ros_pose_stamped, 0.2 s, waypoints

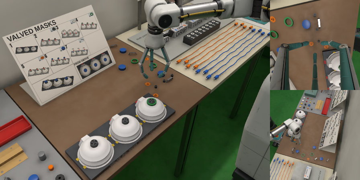R 544 -247 71, -1 0 -100, -76 65 0, 51, tips 0 -32 200, 28 16 199, -28 16 199. Base. Camera 11 396 719, 53 -53 -67, -71 -71 0
pose: {position: {x: 0.5440, y: -0.2471, z: 0.0706}, orientation: {x: 0.418, y: -0.908, z: -0.001, w: 0.002}}
gripper: {position: 0.0512}
thumb: {thumb_x: 0.0000, thumb_y: -0.0322, thumb_z: 0.1997}
index: {index_x: 0.0275, index_y: 0.0160, index_z: 0.1993}
middle: {middle_x: -0.0277, middle_y: 0.0162, middle_z: 0.1993}
base: {forward: 0.0000, left: 0.0000, turn_left: 0.000}

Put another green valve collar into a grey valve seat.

pose: {position: {x: 0.6180, y: -0.3350, z: 0.0505}, orientation: {x: 0.418, y: -0.909, z: 0.003, w: 0.000}}
thumb: {thumb_x: 0.0000, thumb_y: -0.0322, thumb_z: 0.1998}
index: {index_x: 0.0270, index_y: 0.0163, index_z: 0.1992}
middle: {middle_x: -0.0277, middle_y: 0.0163, middle_z: 0.1992}
base: {forward: -0.0002, left: -0.0010, turn_left: 0.000}
